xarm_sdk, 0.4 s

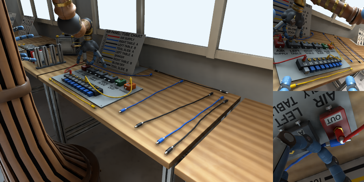R 490 207 58, 0 0 -100, 93 36 0, 0, tips 0 -7 165, 121 0 174, 1 10 165, -121 0 174. L 123 298 244, 84 -55 2, -19 -26 95, 195, tips 0 110 179, 110 0 179, 0 -109 179, -109 0 179. Camera -220 -1006 505, 63 64 -44, 72 -70 0
right.set_servo_cartesian([490.0, 206.7, 58.0, 179.9, 0.1, 111.0])
right.set_gripper_position(0)
right.move_thumb(0.0, -7.1, 165.0)
right.move_index(121.2, 0.3, 174.3)
right.move_middle(0.7, 10.5, 164.9)
right.move_ring(-121.3, 0.1, 174.4)
left.set_servo_cartesian([123.0, 297.7, 243.9, 89.1, -18.8, 57.2])
left.set_gripper_position(850)
left.move_thumb(0.0, 109.8, 178.6)
left.move_index(110.1, 0.0, 178.6)
left.move_middle(0.0, -109.4, 179.4)
left.move_ring(-109.3, 0.0, 179.3)

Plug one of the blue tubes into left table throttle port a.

right.set_servo_cartesian([487.1, 206.1, 58.2, 180.0, 0.1, 111.0])
right.move_thumb(0.0, -0.7, 160.6)
right.move_index(121.3, 0.3, 174.2)
right.move_middle(0.3, 2.0, 159.0)
right.move_ring(-121.1, 0.2, 174.5)
left.move_thumb(0.0, 110.3, 178.7)
left.move_index(110.2, 0.0, 178.5)
left.move_middle(0.0, -109.8, 179.2)
left.move_ring(-109.9, 0.0, 179.5)
